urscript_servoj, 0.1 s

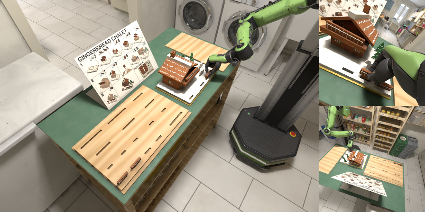R joints -13 48 116 -101 107, 366 -485 60, 16 -16 -97, -3 -99 16, 0, tips 16 37 124, 16 55 125, 7 45 63, -11 43 55. Torso joints 762. Base. Camera 1228 -215 836, -51 -36 -78, -57 82 -1
servoj([-0.2283, 0.8448, 2.0259, -1.7611, 1.8602])
rq_move(255)
set_thumb([0.016, 0.037, 0.124])
set_index([0.016, 0.055, 0.125])
set_middle([0.007, 0.045, 0.063])
set_ring([-0.011, 0.043, 0.055])
set_torso([0.762])
set_base([0.000, 0.000, 0.0000])

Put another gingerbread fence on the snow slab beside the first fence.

servoj([-0.2334, 0.8465, 2.0250, -1.7506, 1.8583])
set_thumb([0.017, 0.046, 0.121])
set_index([0.018, 0.046, 0.122])
set_base([0.000, 0.000, 0.0004])
